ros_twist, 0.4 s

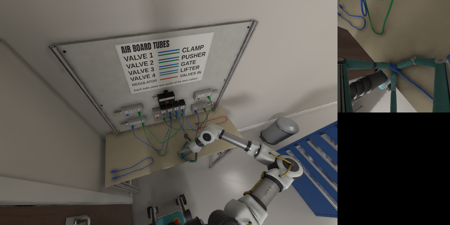R 444 -176 -11, -4 54 -84, 6 -84 -54, 22, tips 0 -18 168, 15 8 167, -15 8 167. Base. Head -16 53. Camera 220 -30 862, 57 -17 -80, -28 -96 0

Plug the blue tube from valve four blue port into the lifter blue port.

twist: {linear: {x: 0.000, y: 0.000, z: -0.001}, angular: {x: 0.00, y: 0.00, z: 0.00}}
gripper: {position: 0.010}
thumb: {thumb_x: 0.000, thumb_y: 0.006, thumb_z: -0.002}
index: {index_x: -0.010, index_y: -0.006, index_z: -0.001}
middle: {middle_x: 0.010, middle_y: -0.006, middle_z: -0.001}
cmd_vel: {linear: {x: 0.000, y: 0.000}, angular: {z: 0.000}}
head: {pan: 0.00, tilt: 0.00}
